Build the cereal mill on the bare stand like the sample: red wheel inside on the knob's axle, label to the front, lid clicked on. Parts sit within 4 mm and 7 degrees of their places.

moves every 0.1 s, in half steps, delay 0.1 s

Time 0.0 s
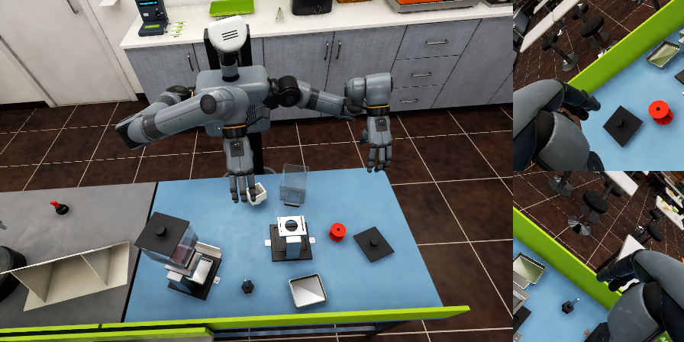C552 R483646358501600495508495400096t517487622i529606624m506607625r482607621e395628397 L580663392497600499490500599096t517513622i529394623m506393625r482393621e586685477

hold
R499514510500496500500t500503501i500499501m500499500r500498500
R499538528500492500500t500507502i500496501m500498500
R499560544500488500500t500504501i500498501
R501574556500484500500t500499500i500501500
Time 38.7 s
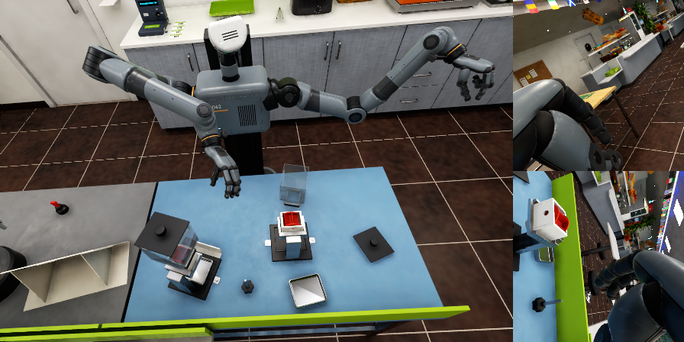C552 R460672372483579441579474444086t516496624i528598625m506598624r483598621e374594435 L673635432519585450428546552005t524472624i524445624m506456575r487460567e589675468

L517498510498494502500
hold
L500500500
hold
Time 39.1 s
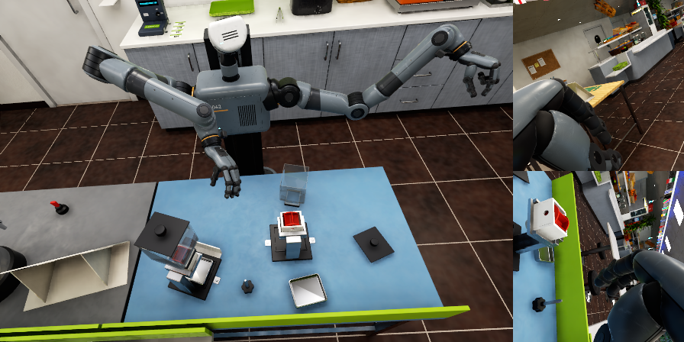C552 R460672372483579441579474444086t516496624i528598625m506598624r483598621e374594435 L676635434519584450425545548005t524472624i524445624m506456575r487460567e589674468

hold
B500500496
B499500490
B498500481
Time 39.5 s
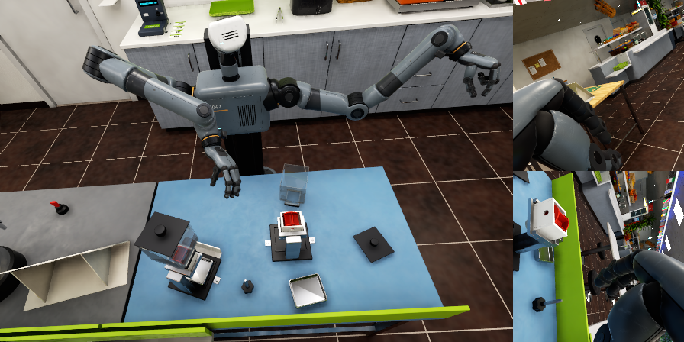C552 R459672372483579441578475443086t516496624i528598625m506598624r483598621e374594436 L676635433519584450426546549005t524472624i524445624m506456575r487460567e589674467

B497500474
L498498498 B496500467
R498500500 B495500461
L498498498 B494500454
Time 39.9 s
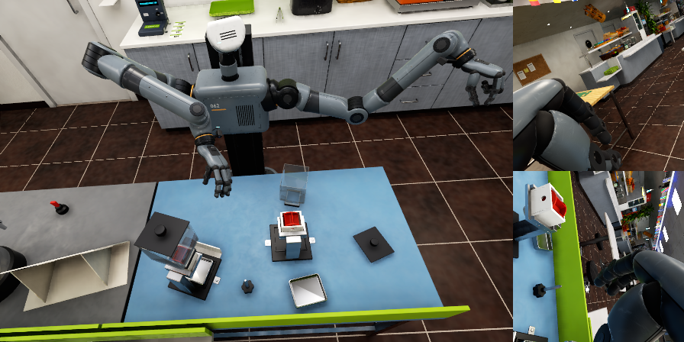C552 R451672373479579442574475438086t516496624i528598625m506598624r483598621e370594443 L671635419515584449429546554005t524472624i524445624m506456575r487460567e587674460

R498500500 B494500448
L498500498 B493500443
R498500500502502500500 B493500439
B492500433
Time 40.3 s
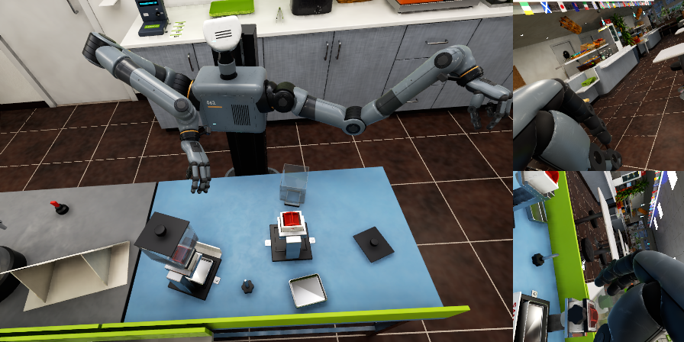C552 R431672380469579447562475426086t516496624i528598625m506598624r483598621e363594466 L655635386506584447440546565005t524472624i524445624m506456575r487460567e579674439

R498498500500500500500 B491501428
B491501424
L498498500 B491501421
B490501420
